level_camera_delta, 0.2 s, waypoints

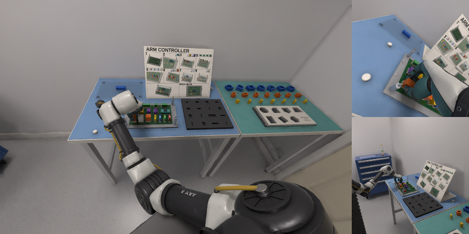R -174 531 479, -1 100 2, -9 -2 100, 14, tips 15 31 124, 22 60 125, 6 60 125, -10 43 56, -21 42 51. Base. Head -36 40. Camera 575, 6 73 68, 100 -9 0

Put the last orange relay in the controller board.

R500508500499500499487t504530487i498484494m499485493r500500500l501499501 B500500500
